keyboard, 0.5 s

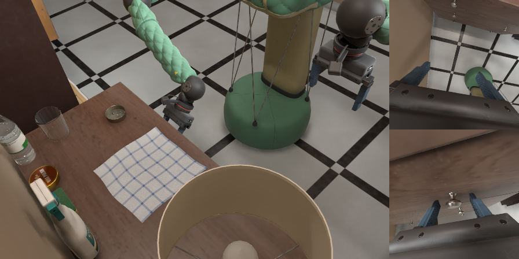R -173 933 793, -53 71 -47, -66 0 75, 70. L 302 574 605, 0 100 0, -66 0 75, 110. Camera 1008, -5 75 66, 100 7 0

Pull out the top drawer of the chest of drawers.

R> d1 f1 s1 x66 L> d1
